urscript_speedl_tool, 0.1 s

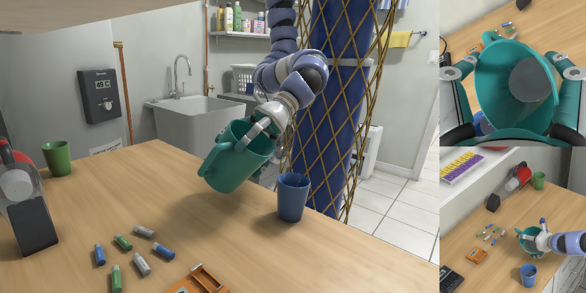R 44 216 526, -69 60 -40, 1 56 83, 116, tips 0 -64 147, 57 33 147, -61 30 147. Camera 362, 0 36 93, 100 -1 0

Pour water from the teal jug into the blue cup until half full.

speedl(in_tool([0.173, 0.050, 0.096, -0.13, -0.23, 0.52]), a=5)
rq_move(73)
set_thumb([0.000, 0.000, 0.000])
set_index([0.000, 0.000, 0.000])
set_middle([0.000, 0.000, 0.000])
